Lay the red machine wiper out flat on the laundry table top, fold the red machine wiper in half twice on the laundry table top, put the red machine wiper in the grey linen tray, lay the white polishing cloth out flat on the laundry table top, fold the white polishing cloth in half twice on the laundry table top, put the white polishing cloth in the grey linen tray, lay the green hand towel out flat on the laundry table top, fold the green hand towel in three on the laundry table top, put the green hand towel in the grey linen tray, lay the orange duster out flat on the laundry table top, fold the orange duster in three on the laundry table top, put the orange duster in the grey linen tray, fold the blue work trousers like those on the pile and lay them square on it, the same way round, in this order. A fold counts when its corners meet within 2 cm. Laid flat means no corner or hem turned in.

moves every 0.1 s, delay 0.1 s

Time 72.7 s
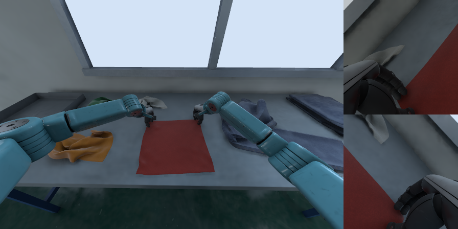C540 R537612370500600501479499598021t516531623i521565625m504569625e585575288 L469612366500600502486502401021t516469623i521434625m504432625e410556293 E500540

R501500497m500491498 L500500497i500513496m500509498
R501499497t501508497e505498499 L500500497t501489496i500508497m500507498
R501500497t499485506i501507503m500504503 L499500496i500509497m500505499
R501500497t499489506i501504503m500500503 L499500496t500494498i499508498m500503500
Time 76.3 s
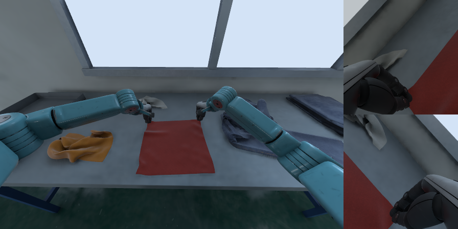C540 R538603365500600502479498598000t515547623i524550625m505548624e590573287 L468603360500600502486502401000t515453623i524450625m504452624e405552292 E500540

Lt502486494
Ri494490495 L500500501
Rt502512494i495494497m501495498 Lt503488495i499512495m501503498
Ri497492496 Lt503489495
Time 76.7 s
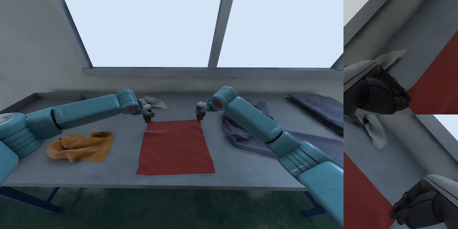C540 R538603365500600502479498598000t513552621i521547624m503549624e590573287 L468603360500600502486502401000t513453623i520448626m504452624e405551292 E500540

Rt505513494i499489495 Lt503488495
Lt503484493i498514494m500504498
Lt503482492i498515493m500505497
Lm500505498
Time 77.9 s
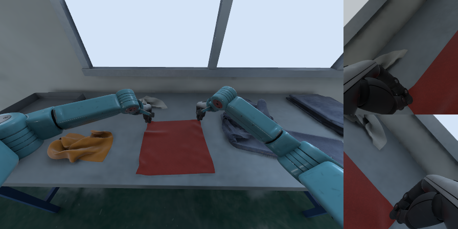C540 R538603365500600502479498598000t513551621i521546624m504551625e590573287 L468603360500600502486502401000t514450622i523454624m504451624e405551292 E500540

Rt505517492i499488494 Lt503485493i496509496m501506497
Rt506519490i499486493m501490495 Lt503487494i497509496m501505497
Rt506517492i499488494m502491496 Lt504489496i499509496m501505498
Rt504513493i498490495m501492496 Lt505488494i499510495m501506497
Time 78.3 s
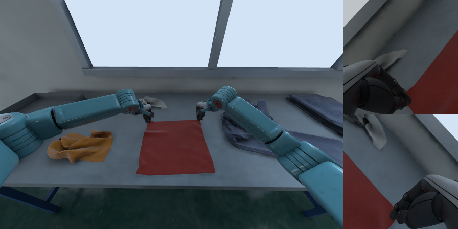C540 R538603365500600502479498598000t514552621i522546624m504550625e590573287 L468603360500600502486502401000t513450622i521453625m504450625e405551292 E500540

Lt504488495
Rm501492496 Li500509496
Rt506516493i500489495 Lt506484492i500512494m501508496
Rt507517492i501488494m502490496 Lt505485493i500511495
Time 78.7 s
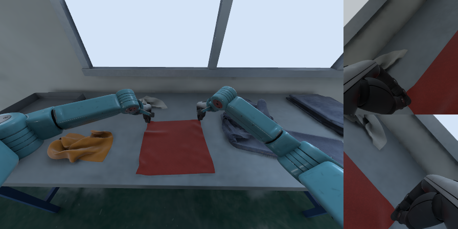C540 R538603365500600502479498598000t511551621i519546623m503552625e590573287 L468603360500600502486502401000t513450622i521453624m504449625e405551292 E500540

Lt504486494i497510496m501507497
Rt503509496i498493497m501493497 Lt503487493i495508496
Rt504506497i500494497m502494497 Lt501501501i497500500m500502500
Rt504505498i499495498m503495497 Lt503494498i500505498m500504498
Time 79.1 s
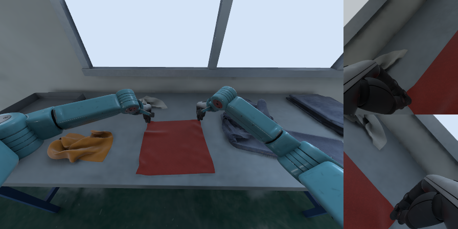C540 R538603365500600502479498598000t513552621i522546624m503551626e590573287 L468603360500600502486502401000t512451622i520453624m504449626e405551292 E500540

Rt503507497i498495497m502494497 Li500505497m500505497
Rt504511495i498492496m501493496 Lt503497499i499504498m500504498
Rt505514493i499490495m501491495 Lt504493497i499506497m501505497
Rt505515493i499489495 Lt504489495i499508496m501506497
R499505504501501500500t504510495i499493497m501494497 L501505504501499500500t504493497i499505498m501503498
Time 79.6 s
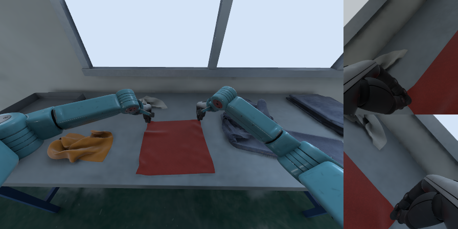C540 R538603365500600502479498598000t513553621i521545623m503551625e590573287 L468603360500600502486502401000t513449622i521453624m504449625e405551292 E500540

R497515511504503501500t503492501i500508501m500508500 L503515511504496500500t503510501i500491501m500492500
R496520512504503501500t502472504i501525503m500522502 L503519512504495499500t502528503i501479502m500481500
R498516507t502465504i500530502m500525501 L502516506t502533503i501471501m500477500
R500510502t502467505i501524503m501515500 L501510501501499500500t503530504i501475502
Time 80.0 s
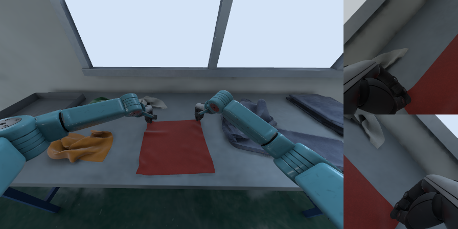C540 R537608368499600505482495598000t512551620i521549623m503559625e587575287 L469608364501600505490505401000t512453621i521449624m504441625e408555292 E500540

R500509500t501483501i500513500m502508499 L500510499t501515500i499487500m500490500
R500508500t501493500 L499508500
L499504500i499498500
hold
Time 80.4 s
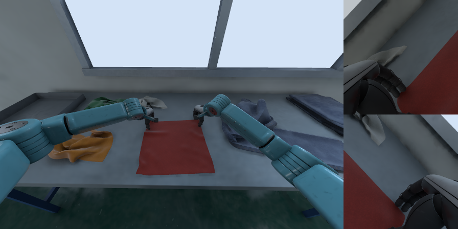C540 R537611369499600506483494598044t514518625i522577626m504577626e587577286 L469611364501600506491506401044t515482624i521423626m504423625e409557292 E500540

R499504500t501497500
Lt500503501
R500504499t501500500i500497499m500497499 Lt500500501i500503500m500502500
R500504498t501505500i499496499m500498499 L499504498t500497500
R500503497t501502501i500497500m500498500 L499504497t501490499i500507499m501503499
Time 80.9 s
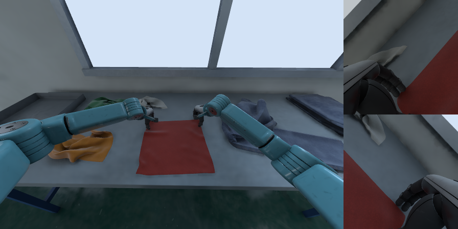C540 R537612369499600506483494598043t514518624i521576625m504576625e587577287 L469611364501600506491506401043t515482624i521424626m504423625e409557292 E500540

R500504497t501503500i500498500 L499504497t502482497i500512498m501506499
R500504497t502512498i500491499m500495499 L499503498t502475493i500516496m500509498
R500504497t503523494i499484496m500491498 L499502498t502479493i500514496m500509498
R501503497t503526492i499482495m500489497 L499501497t501487496i500509498m500508499
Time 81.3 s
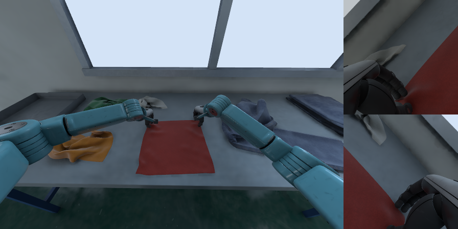C540 R537612368499600506482494598022t515531622i521566624m505571624e588577286 L469612363501600506491506401006t517457618i521441622m504433623e408557292 E500540

R501502497t502520493i500486496m500491498 L500500497t500497500i500504500e498496500
R501500497t501509498i500493499m500493499 L501499497t500501502i500502501
Rt500502501i500496500m500497501 Lt499503503i500501501m500501501
R501501499t499499501i500497500 Lt499505503i500500501
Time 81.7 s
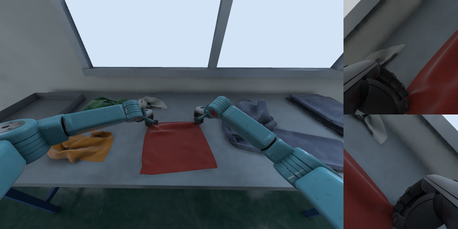C540 R537612367499600506483494598002t517543620i521559623m505561623e588578285 L469612362501600506491506401003t516457620i521442623m504437623e407556292 E500540

Rt499497502i500498500 Lt499505502i500499501m500501501
Rt499495502i500499501m500500501 Lt500504502
Rt499495502i500501501 Lt500504502i500499501
Rt499495502
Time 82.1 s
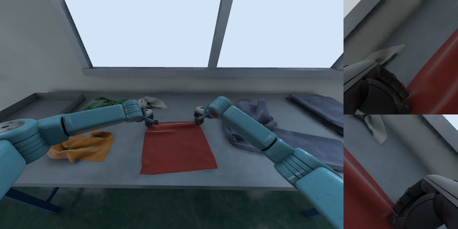C540 R537612366499600506483494598005t516539622i521558624m505561624e589578285 L469612362501600506491506401008t516462623i521441624m504438624e407556292 E500540

Ri500502501 Lt500503501
Rt499496502m500501501 Lm500501501
hold
Rt500496501
Rm500499500
Rt500497501
Rt500497501i500501500 Lt500503501i500499500
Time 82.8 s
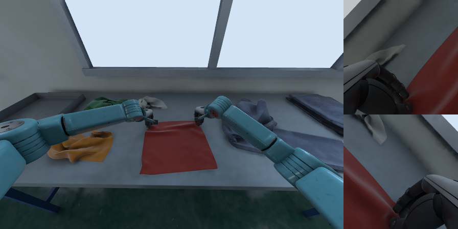C540 R537612367499600506483494598010t515536623i521560625m505561625e589578285 L469612362501600506491506401009t516463624i521440625m504439625e407556292 E500540

R500503499 L500501499
R500503498t500499500i500499500 L500501498t500503501
R500503497t500503499i500496499m500498499 Lt500501501m500501500
Rt501510497i500491498m500496499 L500502499
R500502498t502518493i499487495m500493497 L500502499t501492498i500505499m500503499
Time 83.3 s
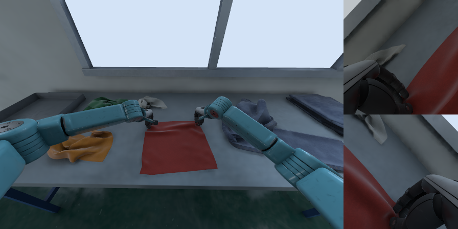C540 R537612366499600506483494598006t515538622i521558624m505560624e589578285 L469612361500600506491506401010t515464624i521439625m504439625e407556292 E500540

Rt503521491i499486494m500493497 L500502498t502483493i499512496m500507497
R500502499i499486494m500493497 Lt503475488i499517493m500510496
R500502499 L500501499
Rt502520491m500493497
